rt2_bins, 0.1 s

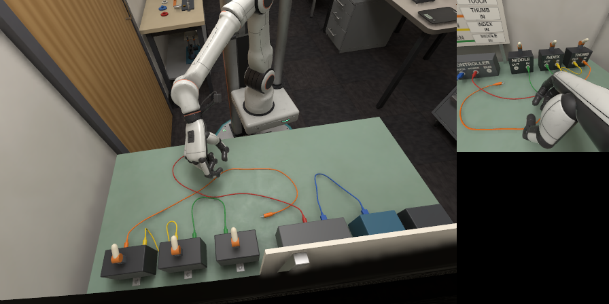R 473 -291 66, 26 47 -84, 81 -59 -7, 12, tips 24 43 155, 25 91 157, 9 62 105, -14 57 94, -30 55 85. Base. Camera 885 -325 748, -56 8 -82, 27 96 -9

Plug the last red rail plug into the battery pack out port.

0 114 117 127 127 125 146 233 128 128 128 128 128 128 128 128 128 128 128 128 128 128 128 128 128 128
